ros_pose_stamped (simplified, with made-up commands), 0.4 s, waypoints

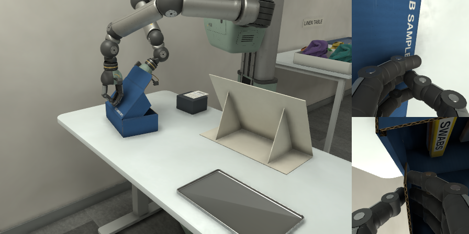R 530 -108 886, 75 9 -66, -6 100 7, 0, tips 0 -11 145, 23 4 146, 0 5 147, -23 6 147. L 621 11 870, 0 0 -100, 99 16 0, 0, tips 0 0 142, 23 3 143, 0 -10 149, -23 2 143. Base. Camera 822 1363 1361, -32 -87 -38, -94 34 2
right_pose: {position: {x: 0.5299, y: -0.1083, z: 0.8855}, orientation: {x: -0.012, y: 0.911, z: 0.044, w: 0.410}}
right_gripper: {position: 0.0000}
right_thumb: {thumb_x: 0.0000, thumb_y: -0.0111, thumb_z: 0.1448}
right_index: {index_x: 0.0230, index_y: 0.0044, index_z: 0.1462}
right_middle: {middle_x: 0.0000, middle_y: 0.0049, middle_z: 0.1466}
right_ring: {ring_x: -0.0230, ring_y: 0.0055, ring_z: 0.1469}
left_pose: {position: {x: 0.6212, y: 0.0107, z: 0.8701}, orientation: {x: -0.649, y: -0.761, z: 0.001, w: 0.001}}
left_gripper: {position: 0.0000}
left_thumb: {thumb_x: 0.0000, thumb_y: 0.0003, thumb_z: 0.1425}
left_index: {index_x: 0.0230, index_y: 0.0034, index_z: 0.1434}
left_middle: {middle_x: 0.0000, middle_y: -0.0104, middle_z: 0.1489}
left_ring: {ring_x: -0.0230, ring_y: 0.0016, ring_z: 0.1433}
base: {forward: 0.0000, left: 0.0000, turn_left: 0.000}

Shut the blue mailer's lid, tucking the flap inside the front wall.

right_pose: {position: {x: 0.5251, y: -0.1111, z: 0.8904}, orientation: {x: -0.010, y: 0.911, z: 0.044, w: 0.410}}
right_gripper: {position: 0.0014}
right_thumb: {thumb_x: 0.0000, thumb_y: -0.0128, thumb_z: 0.1443}
right_index: {index_x: 0.0230, index_y: 0.0065, index_z: 0.1464}
right_middle: {middle_x: 0.0000, middle_y: 0.0068, middle_z: 0.1469}
right_ring: {ring_x: -0.0230, ring_y: 0.0073, ring_z: 0.1464}
left_pose: {position: {x: 0.6212, y: 0.0107, z: 0.8699}, orientation: {x: -0.649, y: -0.761, z: 0.001, w: 0.001}}
left_thumb: {thumb_x: 0.0000, thumb_y: -0.0057, thumb_z: 0.1395}
left_index: {index_x: 0.0230, index_y: 0.0025, index_z: 0.1444}
left_middle: {middle_x: 0.0000, middle_y: 0.0026, middle_z: 0.1439}
left_ring: {ring_x: -0.0230, ring_y: 0.0007, ring_z: 0.1443}
base: {forward: 0.0000, left: -0.0001, turn_left: 0.000}
